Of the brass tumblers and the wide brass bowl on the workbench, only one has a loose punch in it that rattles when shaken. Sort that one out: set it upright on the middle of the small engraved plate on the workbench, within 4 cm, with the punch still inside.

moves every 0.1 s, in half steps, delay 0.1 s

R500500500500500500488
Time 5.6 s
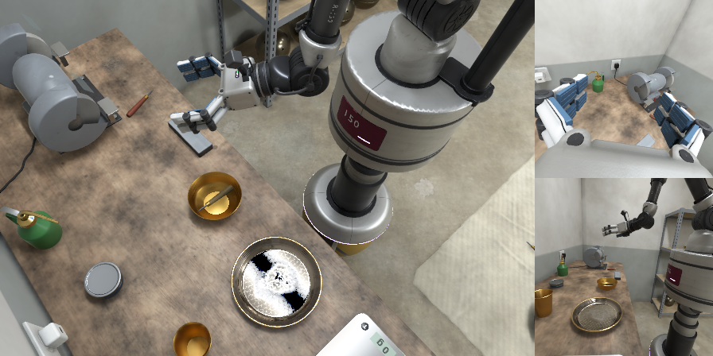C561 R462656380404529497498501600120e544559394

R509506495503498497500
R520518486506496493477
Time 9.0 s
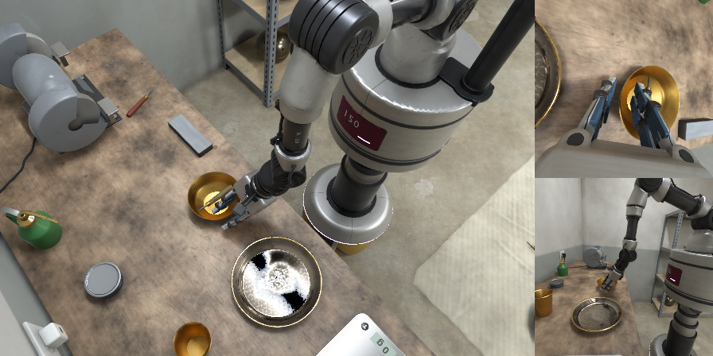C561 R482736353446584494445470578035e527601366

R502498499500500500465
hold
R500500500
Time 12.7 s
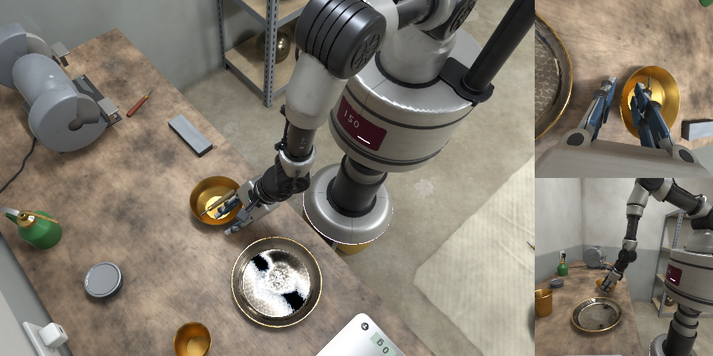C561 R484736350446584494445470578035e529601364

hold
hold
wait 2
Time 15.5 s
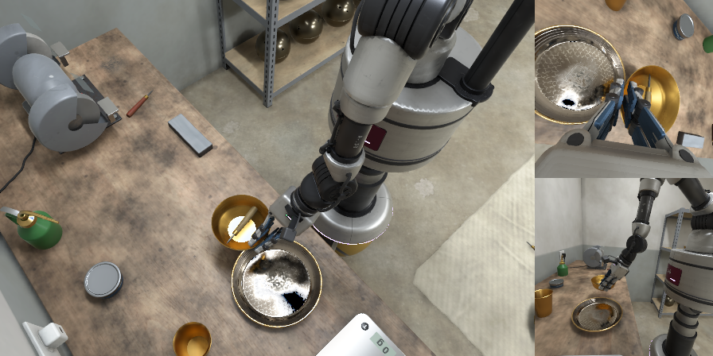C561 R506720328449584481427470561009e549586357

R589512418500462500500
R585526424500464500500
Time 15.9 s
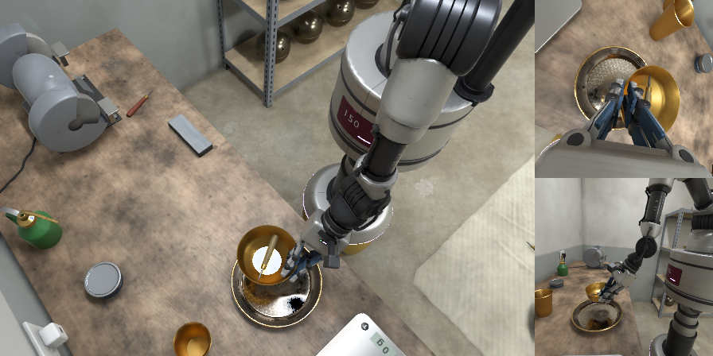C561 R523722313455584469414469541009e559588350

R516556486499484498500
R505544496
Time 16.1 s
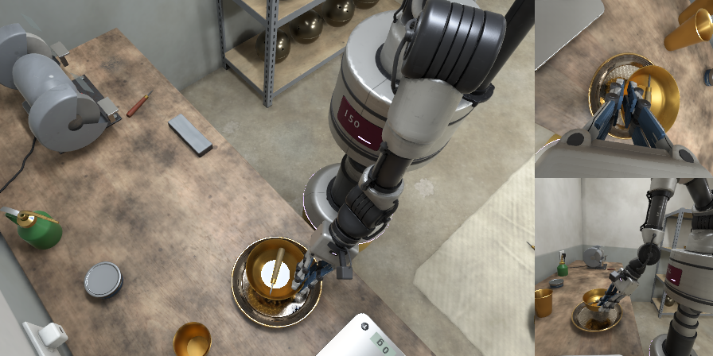C561 R528727309458584465411469533009e560593347

R500532500
R498524501
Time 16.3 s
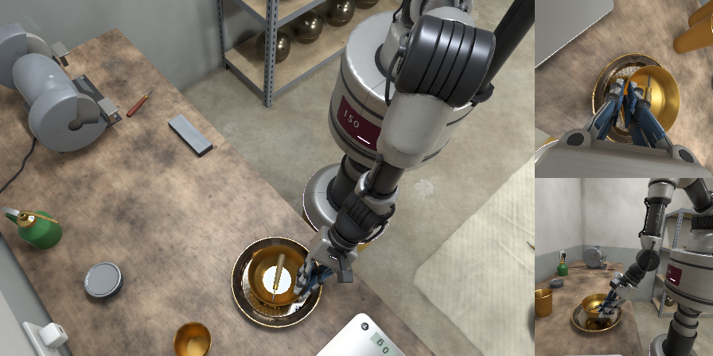C561 R529732308460584463409470530009e560597346

R498516501
hold
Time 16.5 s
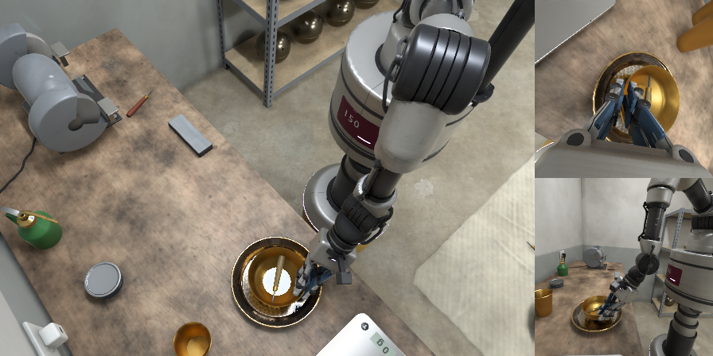C561 R529734308460584463409470530009e559599345

hold
R501502502500500500517
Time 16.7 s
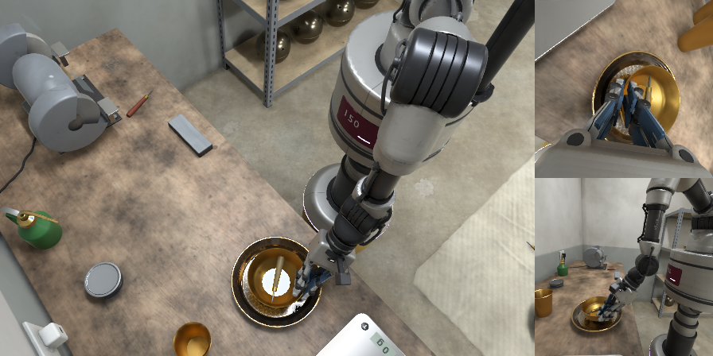C561 R528735308460584463410470530009e559600344

hold
hold
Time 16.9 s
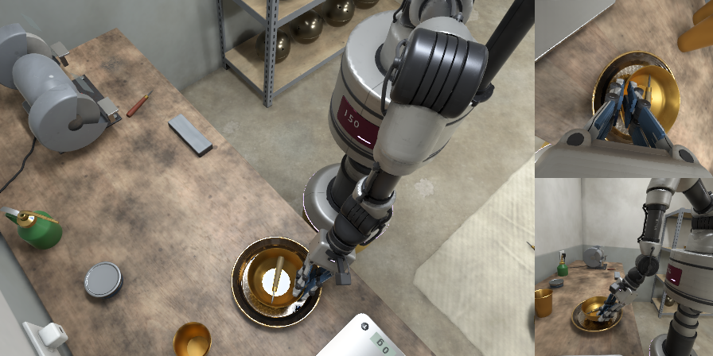C561 R528735308460584463410470530009e559600344

hold
hold
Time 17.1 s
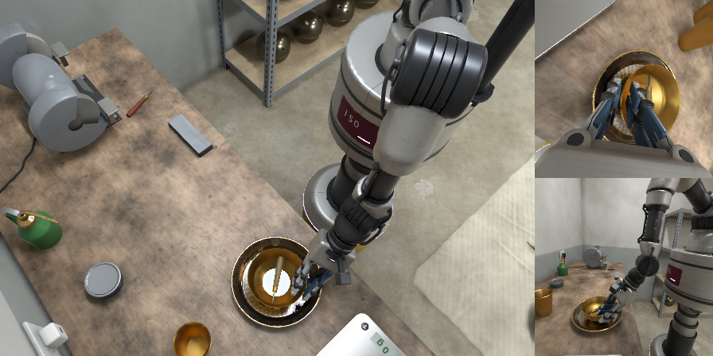C561 R528735308460584463410470530021e559600344

hold
R502498499
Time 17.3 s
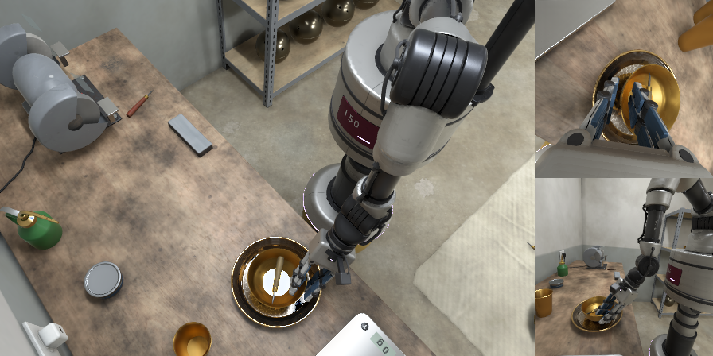C561 R528735308460584463410470530027e559600344

R507486506
R513470512500500500514
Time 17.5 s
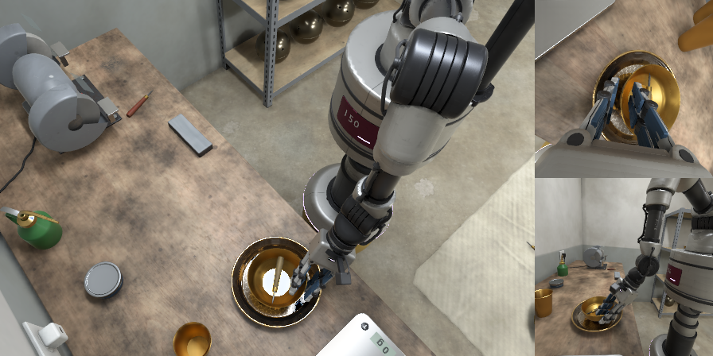C561 R529735308460584463410470530027e559600344

R522448520
R528434524500500500528
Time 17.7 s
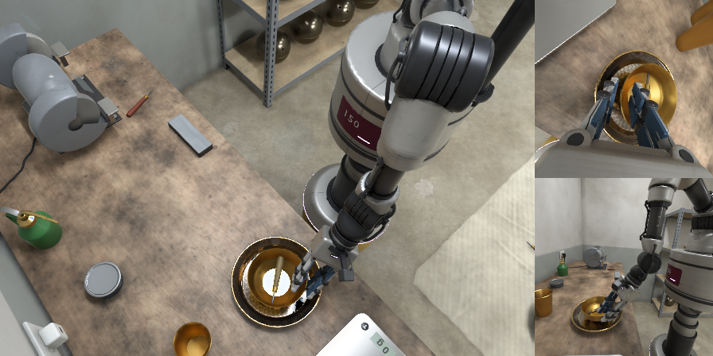C561 R530732310460584463410470530030e560598345

R532420529
R530414529500500500539
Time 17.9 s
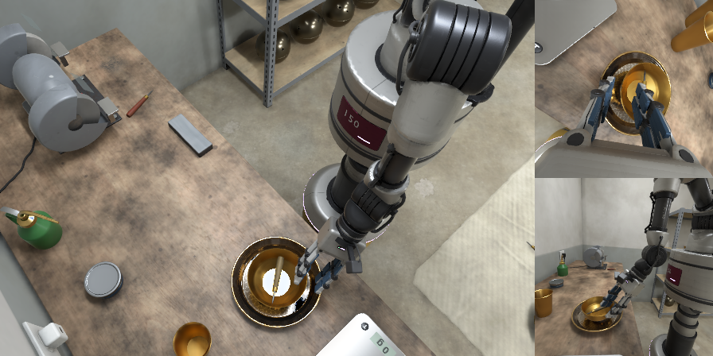C561 R533725312460584463410470530045e562592347

R529416528
R525426523
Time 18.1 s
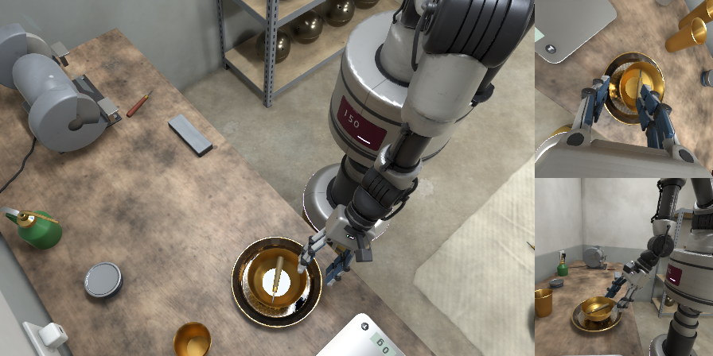C561 R536716315460584463410470530063e565583351

R519442517
R512456510
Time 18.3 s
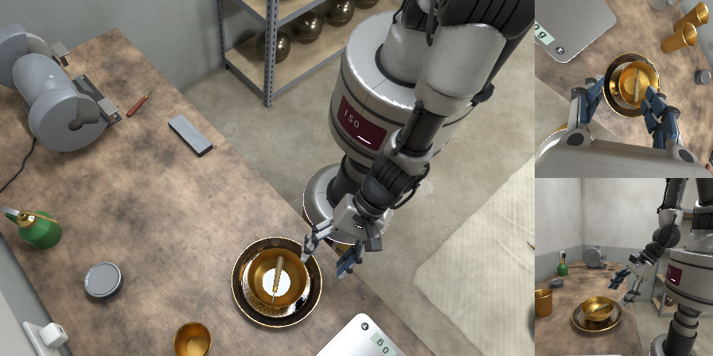C561 R538709317460584463410470530079e568576355

R507476506
hold
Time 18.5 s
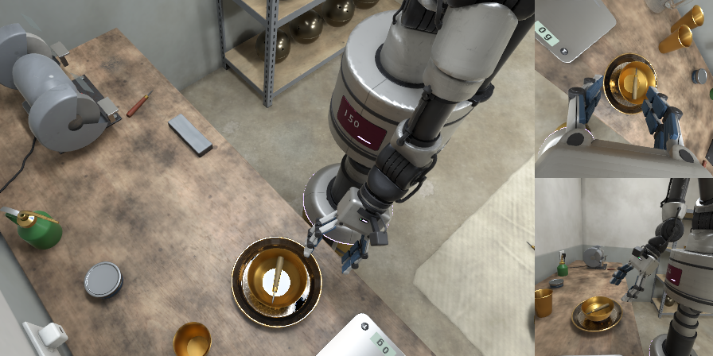C561 R540705318460584463410470530080e570572358

hold
hold
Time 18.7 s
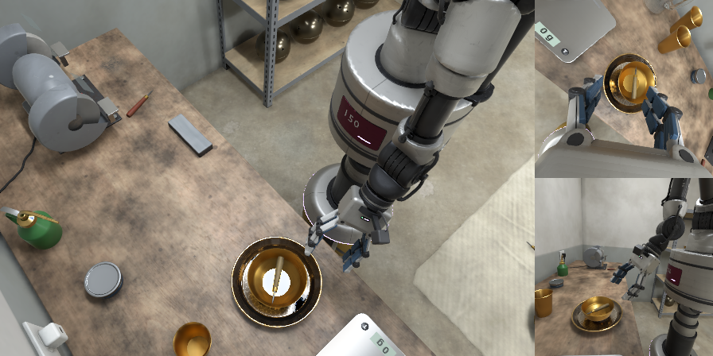C561 R540705318460584463410470530080e570571359

hold
hold
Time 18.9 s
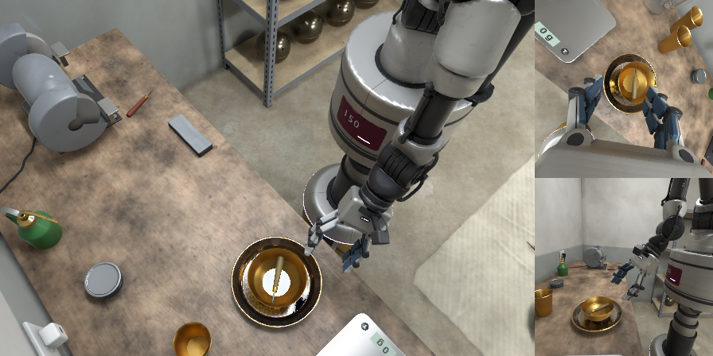C561 R540705318460584463410470530080e570571359

hold
hold
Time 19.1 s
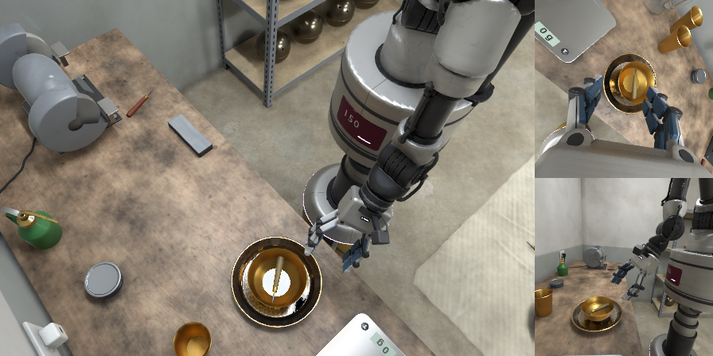C561 R540705318460584463410470530080e570571359

hold
hold
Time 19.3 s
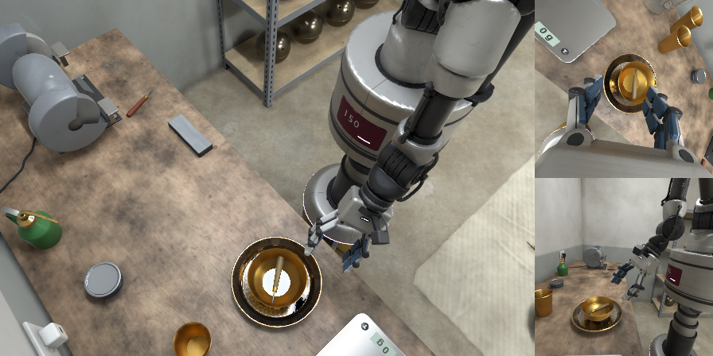C561 R540705318460584463410470530080e570571359

hold
hold
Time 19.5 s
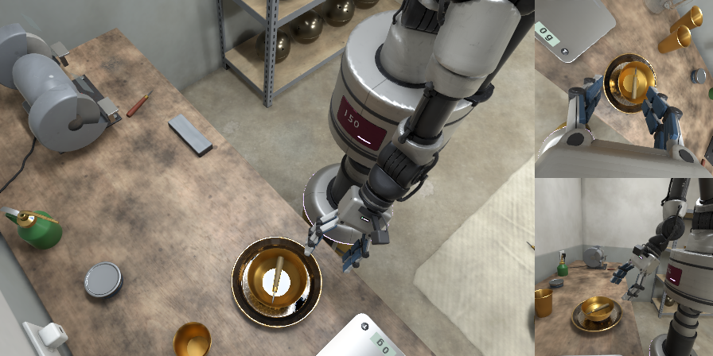C561 R540705318460584463410470530080e570571359

done
